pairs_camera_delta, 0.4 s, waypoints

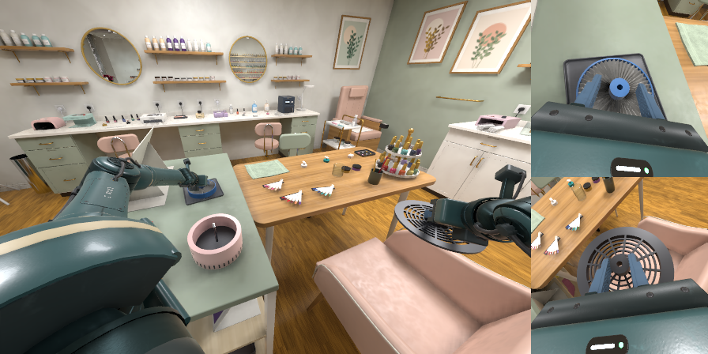R 413 95 418, 30 19 94, 92 21 -34, 30. L -325 32 892, -5 14 99, 100 -4 5, 60. Base. Head 39 30. Camera 529, 0 -86 -51

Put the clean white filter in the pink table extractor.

R: position x=+0 y=+0 z=+0 grip=-30 | L: position x=+0 y=+0 z=+0 rotation rx=+0.0 ry=+0.1 rz=+0.0 grip=-43 | base forward=+0 left=+0 turn_left=+0.0 | head pan=-0.2 tilt=-0.1
